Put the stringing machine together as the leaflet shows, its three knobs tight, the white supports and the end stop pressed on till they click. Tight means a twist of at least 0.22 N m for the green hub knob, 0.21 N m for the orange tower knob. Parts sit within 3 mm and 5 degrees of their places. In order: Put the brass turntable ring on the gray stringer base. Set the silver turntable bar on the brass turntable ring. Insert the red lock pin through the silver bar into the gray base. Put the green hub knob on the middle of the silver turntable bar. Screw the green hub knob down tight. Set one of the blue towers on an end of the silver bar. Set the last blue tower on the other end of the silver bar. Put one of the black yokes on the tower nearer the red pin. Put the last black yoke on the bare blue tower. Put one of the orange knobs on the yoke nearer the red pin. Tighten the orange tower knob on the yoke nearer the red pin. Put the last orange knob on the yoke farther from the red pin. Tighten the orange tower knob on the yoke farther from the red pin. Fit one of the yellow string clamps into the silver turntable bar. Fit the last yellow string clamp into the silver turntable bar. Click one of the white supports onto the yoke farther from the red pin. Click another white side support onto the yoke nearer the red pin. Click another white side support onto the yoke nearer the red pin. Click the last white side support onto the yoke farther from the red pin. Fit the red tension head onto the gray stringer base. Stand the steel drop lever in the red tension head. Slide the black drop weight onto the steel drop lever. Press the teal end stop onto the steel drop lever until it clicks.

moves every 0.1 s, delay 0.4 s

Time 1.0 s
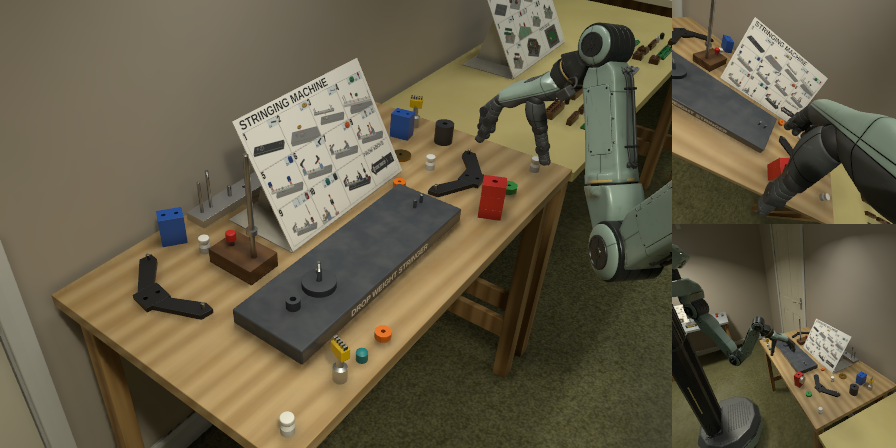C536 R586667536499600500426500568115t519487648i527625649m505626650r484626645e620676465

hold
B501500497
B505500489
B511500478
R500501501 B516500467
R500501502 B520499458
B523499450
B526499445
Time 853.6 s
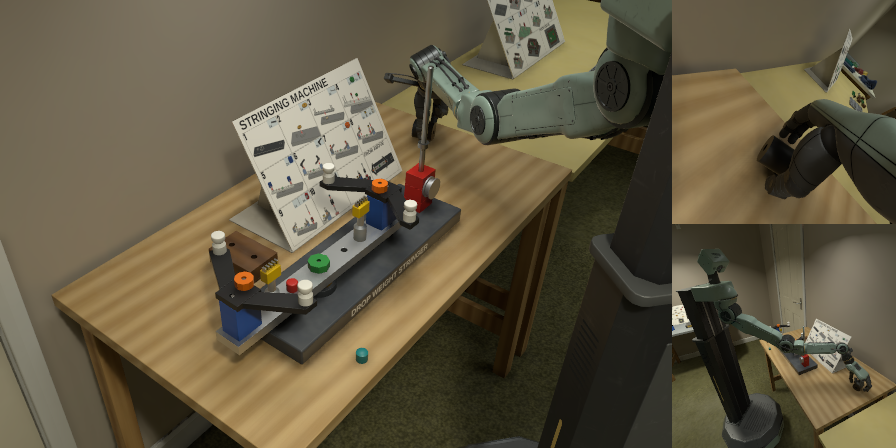C536 R561720656500600501537500593069t519512648i530601650m508601650r487548580e580656544

hold
hold
R500499500t500504500i500497500m500497500
R500498500t500506500i500495500m500495500
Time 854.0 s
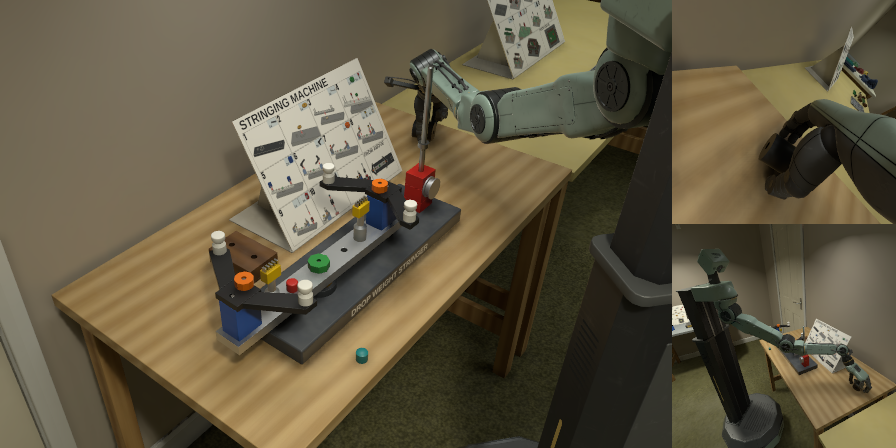C536 R561722656500600501537499593070t519512648i530601650m508601650r486548580e580655544

Ri500495500m500495500
Rt500504500i500495500m500495500
Rt500504500i500495500m500495500
Ri500495500m500495500
Rt500503500i500495500m500495500
Rt500504500i500495500m500495500
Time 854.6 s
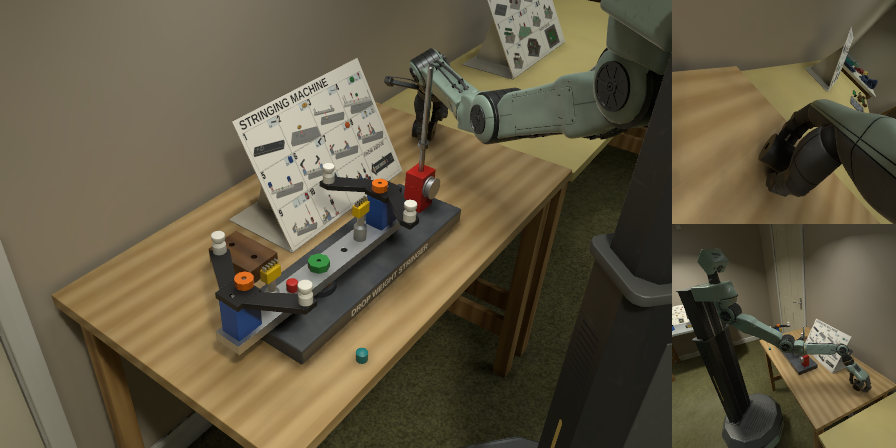C536 R561722656500600501537499593060t519517648i530596650m508596650r486548580e580655544

Ri500495500m500495500
Rt500504500i500495500m500500501
Rt500506499i500497499m500497499
Rt501520496i499491498m500491497r500500497
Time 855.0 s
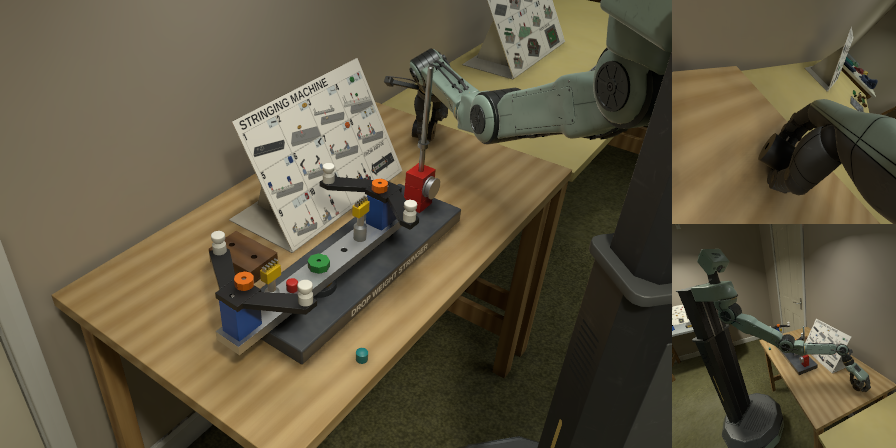C536 R561722656500600501537499593050t520521648i530590650m508590650r486548580e580655544

Rt503533491i499485496m499484494r500500496
Rt503535490i498483496m499483494
Rt503535490i498481496m499482494r500500497
Rr500500497
Rr500500497
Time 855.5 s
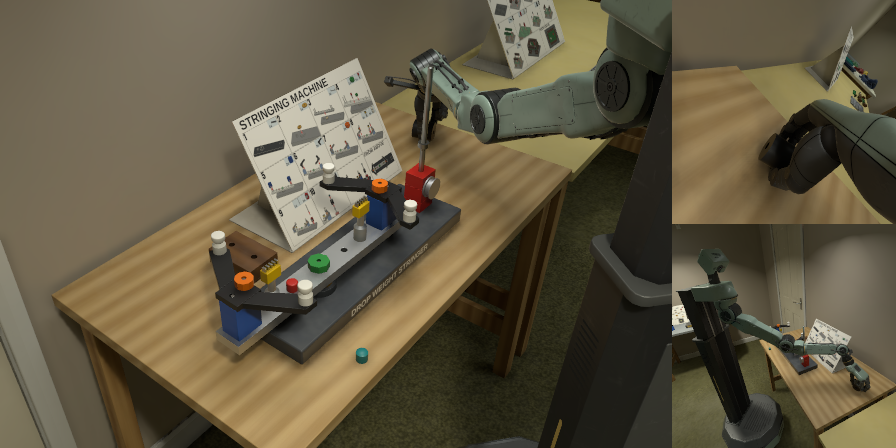C536 R561722656500600501537499593043t519525648i530586650m508587649r486548578e580655544

Rr500501497
Rt504536489r500501497
hold
R500498500r500501497
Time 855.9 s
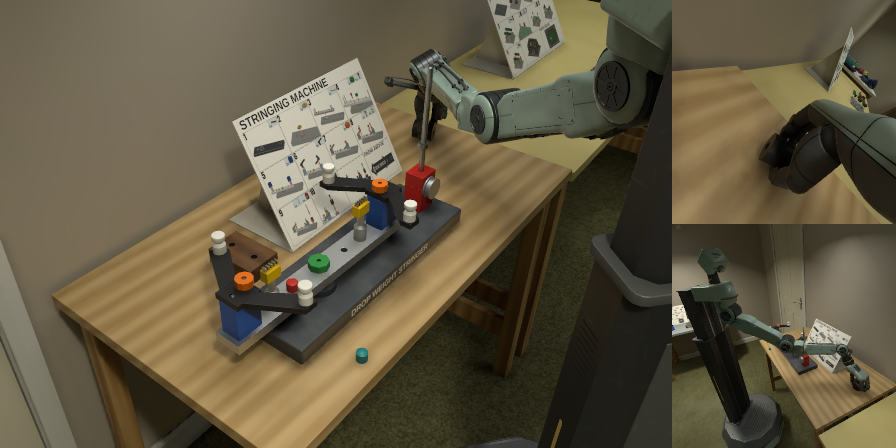C536 R561722656500600501537499593041t519525648i530585650m508586649r486549574e580656544

hold
hold
Rr500499507
hold
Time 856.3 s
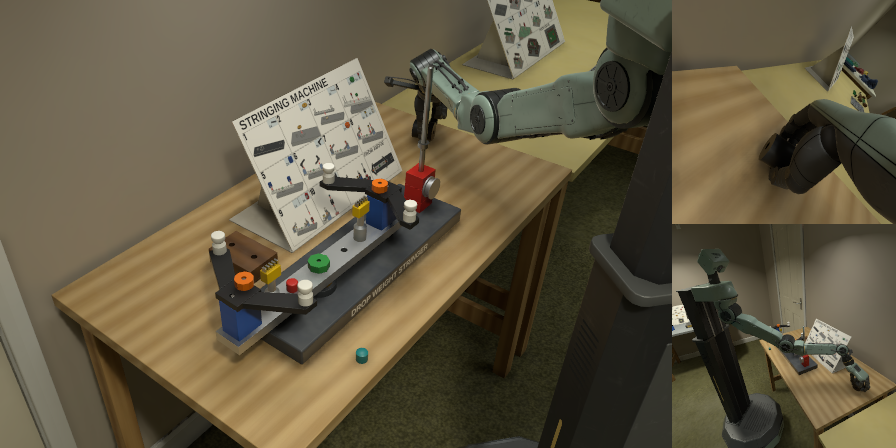C536 R561722656500600501537499593041t519525648i530585650m508586649r486550570e580656544

Rr499499507
Rr499500507
Rr499501508
Rr499501508
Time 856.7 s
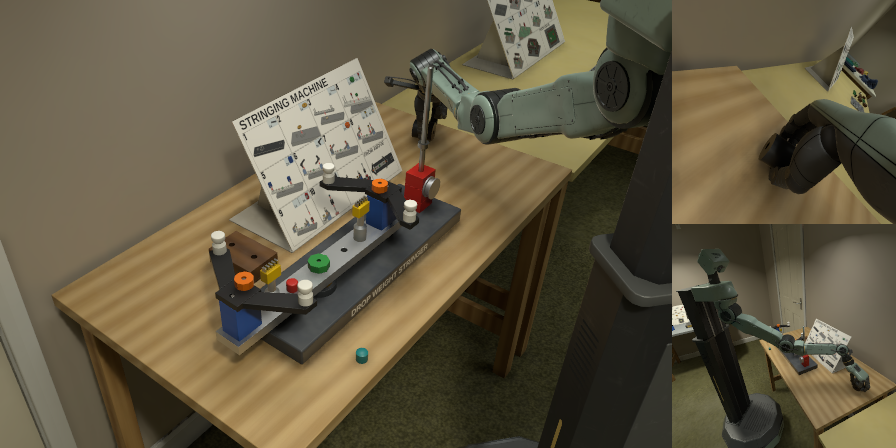C536 R561722656500600501537499593041t519525648i530585650m508586649r486549573e580656544

Rr500502508
Rr500502508
Rr500503508
hold
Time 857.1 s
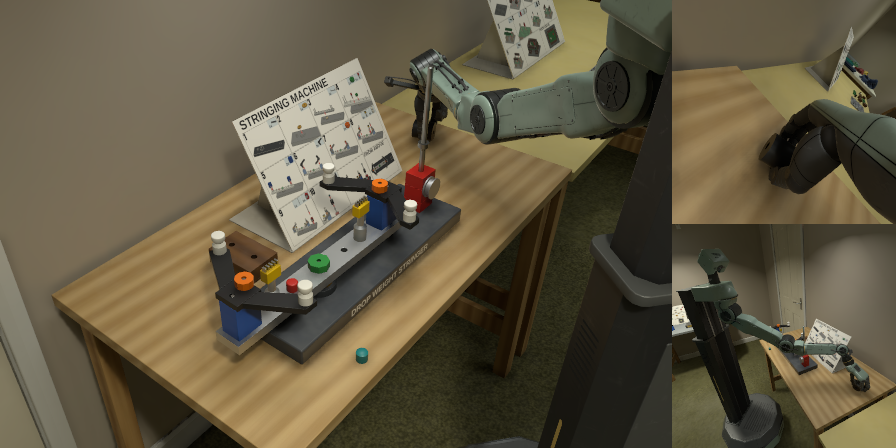C536 R561722656500600501537499593041t519525648i530585650m508586649r485549582e580656544

hold
R500497500
hold
R500496499
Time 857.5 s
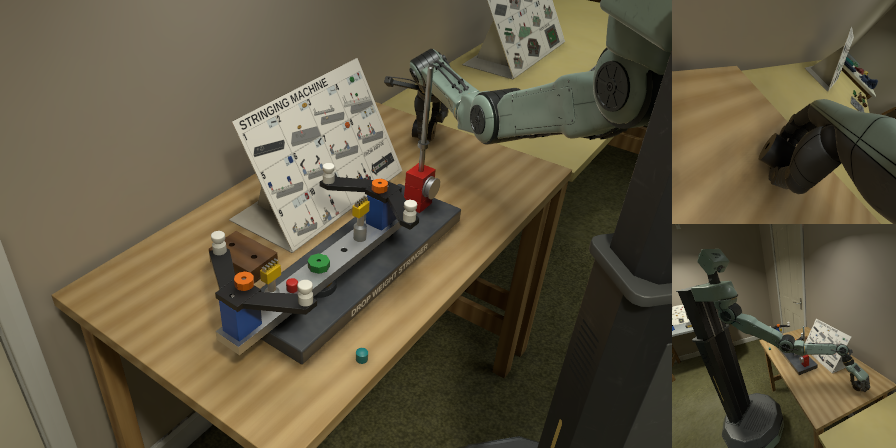C536 R561722656500600501537499593041t519525648i530585650m508586649r485553594e580656544

R500495499
R500495500
R500493500
R500492500
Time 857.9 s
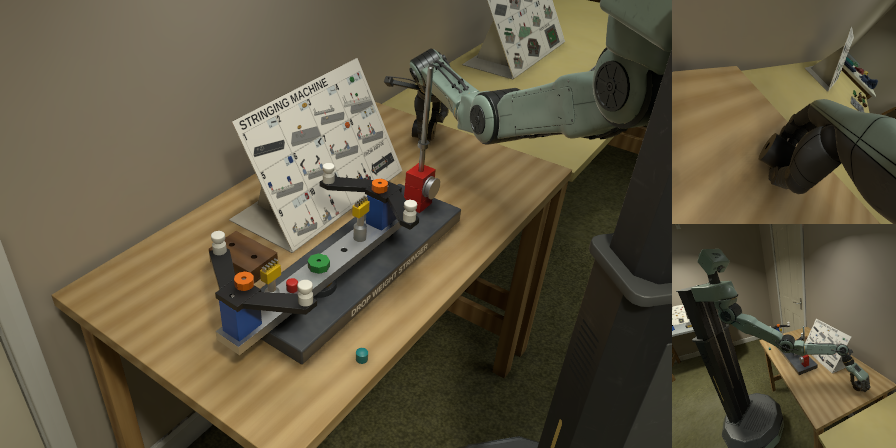C536 R561722656500600501537499593041t519525648i530586650m508586649r485553594e580656544

R500492500
R500492500
R500490500
R500492500
